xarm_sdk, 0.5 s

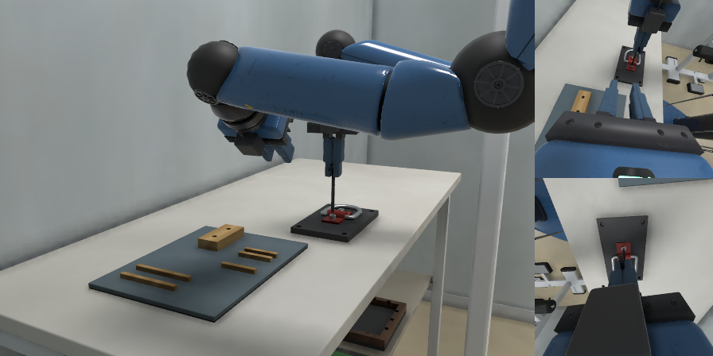R 530 -156 959, 0 0 -100, 100 7 0, 5. L 566 27 1021, 0 -82 -57, -100 0 0, 24. Camera 240 760 1159, 42 -88 -22, -91 -43 0
right.set_servo_cartesian([529.8, -156.1, 958.8, -179.8, 0.0, 94.2])
right.set_gripper_position(48)
left.set_servo_cartesian([565.6, 27.3, 1021.3, 179.6, -55.0, -89.7])
left.set_gripper_position(216)

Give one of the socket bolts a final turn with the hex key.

right.set_servo_cartesian([528.6, -155.8, 959.2, -180.2, 0.1, 144.5])
right.set_gripper_position(0)
